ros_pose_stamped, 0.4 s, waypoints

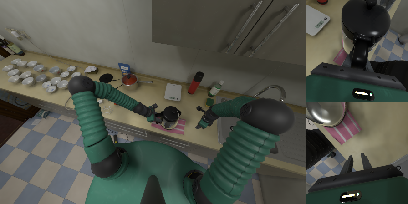R 434 -261 142, 0 0 -100, 91 -42 0, 30. L 421 45 132, 20 -54 -82, -94 -34 -1, 29. Base. Camera 102 16 913, 50 13 -86, 25 -97 0
right_pose: {position: {x: 0.4338, y: -0.2607, z: 0.1420}, orientation: {x: 0.841, y: 0.540, z: 0.001, w: 0.001}}
right_gripper: {position: 0.0300}
left_pose: {position: {x: 0.4212, y: 0.0453, z: 0.1322}, orientation: {x: 0.778, y: -0.551, z: 0.250, w: 0.170}}
left_gripper: {position: 0.0288}
base: {forward: 0.0000, left: 0.0000, turn_left: 0.000}

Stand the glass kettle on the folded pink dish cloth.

right_pose: {position: {x: 0.4333, y: -0.2604, z: 0.1423}, orientation: {x: 0.841, y: 0.540, z: 0.001, w: 0.001}}
left_pose: {position: {x: 0.4213, y: 0.0374, z: 0.1047}, orientation: {x: 0.774, y: -0.550, z: 0.259, w: 0.178}}
left_gripper: {position: 0.0000}
